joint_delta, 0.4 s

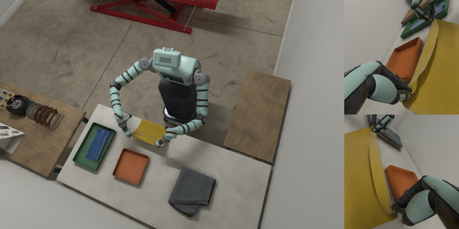R joints 72 56 -47 85 94 -62 17, 654 -171 103, 10 9 -99, 76 64 14, 0, tips 11 32 102, 17 34 103, 4 34 103. L joints 66 31 -24 85 76 -88 27, 651 79 112, 11 -9 -99, -76 63 -14, 0, tips 12 -35 105, 19 -39 104, 5 -40 106. Torso joints 172. Base. Camera 856 421 1580, -30 -21 -93, -35 93 -10

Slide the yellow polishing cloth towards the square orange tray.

R519467504430511501452500t506525487i497483489m501493495 L530483505421490536445501t502482493i497511495m500507496
